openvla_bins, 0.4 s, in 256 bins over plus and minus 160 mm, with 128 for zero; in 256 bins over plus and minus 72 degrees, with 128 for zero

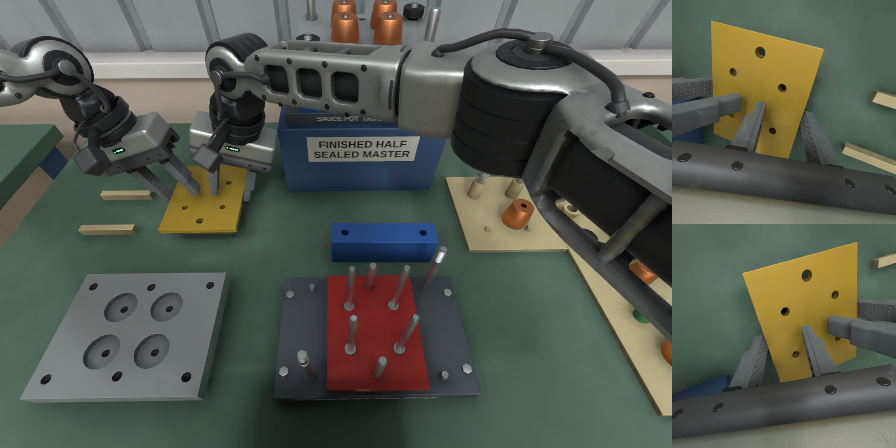R -173 -58 512, -31 59 74, -95 -18 -25, 41. L -258 -56 510, 31 58 75, -95 20 24, 42. Base. Head 0 52. Camera 418, 0 -62 -79

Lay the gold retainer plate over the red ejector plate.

128 121 119 128 128 128 90 128 121 120 128 128 128 91 128 128 128 128 128
